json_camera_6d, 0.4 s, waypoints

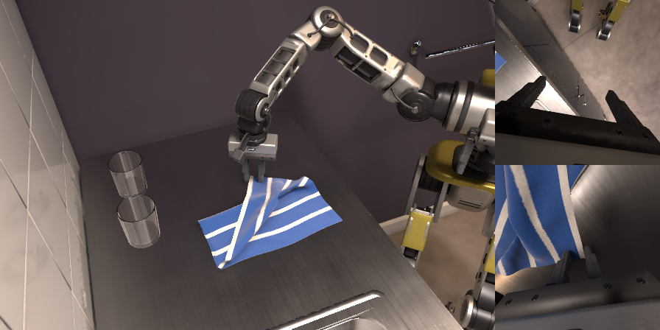R 16 28 1052, 2 75 66, -99 -8 13, 25. L 460 18 774, 3 75 66, 91 25 -33, 110. Camera 1637, -3 -75 -66
{"right": {"position": [0.016, 0.028, 1.052], "rotation": [-0.156, 0.651, -0.743, -0.987, -0.084, 0.134], "gripper": 0.025}, "left": {"position": [0.460, 0.018, 0.774], "rotation": [0.415, -0.607, 0.678, 0.910, 0.255, -0.328], "gripper": 0.110}}

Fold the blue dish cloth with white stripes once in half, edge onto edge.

{"right": {"position": [0.023, 0.030, 1.052], "rotation": [-0.157, 0.651, -0.743, -0.987, -0.083, 0.135], "gripper": 0.012}, "left": {"position": [0.459, 0.018, 0.774], "rotation": [0.415, -0.608, 0.677, 0.910, 0.254, -0.329], "gripper": 0.110}}
